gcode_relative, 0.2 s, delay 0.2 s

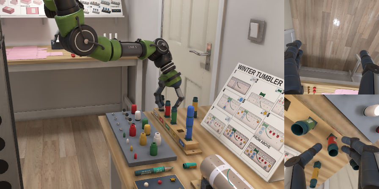R 544 -146 70, -3 3 -100, -64 76 4, 43, tips 0 -31 145, 12 30 147, -12 29 146. L 253 741 198, 0 0 -100, -100 0 0, 126, tips 0 75 145, 12 -74 147, -12 -74 147. Base. Camera 22 -1178 519, 34 88 -33, 93 -36 2

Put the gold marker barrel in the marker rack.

T1 G91 G1 X-0.1 Y-0.1 Z19.5 A0.0 B0.0 C0.0 S43.4
